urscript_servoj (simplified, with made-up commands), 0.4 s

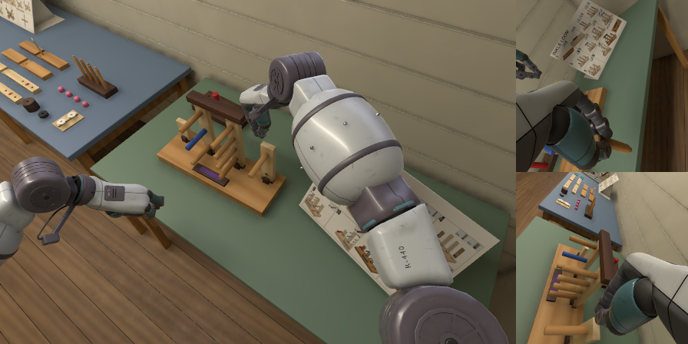R joints 143 -2 -96 41 112 -64 -14, 943 218 1075, 1 -4 -100, 56 83 -3, 0, tips 19 51 153, 25 63 155, 9 56 78. L joints 129 85 -82 112 104 -62 -41, 670 440 968, 24 15 -96, -49 87 1, 6, tips 21 -44 152, 34 -67 154, 9 -73 154. Torso joints 286. Base. Camera 440 16 1637, 54 23 -81, 35 -94 -3
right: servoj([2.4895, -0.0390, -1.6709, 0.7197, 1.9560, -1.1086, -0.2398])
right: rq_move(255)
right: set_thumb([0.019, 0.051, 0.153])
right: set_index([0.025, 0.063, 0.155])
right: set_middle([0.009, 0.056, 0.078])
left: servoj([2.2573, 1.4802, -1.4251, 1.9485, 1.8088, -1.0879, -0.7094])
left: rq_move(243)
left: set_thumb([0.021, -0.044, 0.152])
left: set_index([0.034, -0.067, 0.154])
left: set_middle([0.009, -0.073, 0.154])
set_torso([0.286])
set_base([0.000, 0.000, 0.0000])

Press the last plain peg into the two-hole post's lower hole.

right: servoj([2.4381, -0.0055, -1.7059, 0.7521, 1.8947, -1.0124, -0.0922])
right: set_thumb([0.024, 0.077, 0.141])
right: set_index([0.030, 0.036, 0.142])
left: servoj([2.2572, 1.4812, -1.4250, 1.9491, 1.8096, -1.0878, -0.7100])
left: rq_move(255)
left: set_thumb([0.021, -0.053, 0.149])
left: set_index([0.033, -0.062, 0.152])
left: set_middle([0.008, -0.065, 0.151])
set_base([0.000, 0.000, 0.0004])
